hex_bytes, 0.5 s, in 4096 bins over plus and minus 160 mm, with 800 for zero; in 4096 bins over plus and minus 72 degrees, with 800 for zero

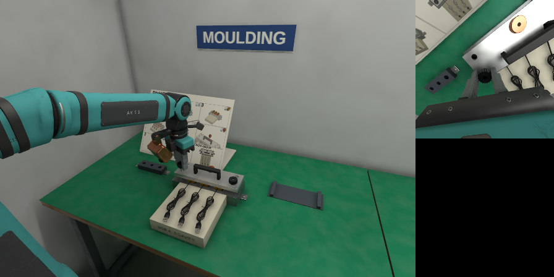R -111 488 696, 1 100 0, 68 -1 -73, 28. Base. Camera 1382, -2 48 88, 100 3 0

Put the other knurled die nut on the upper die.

809801861800800800FFA800800800
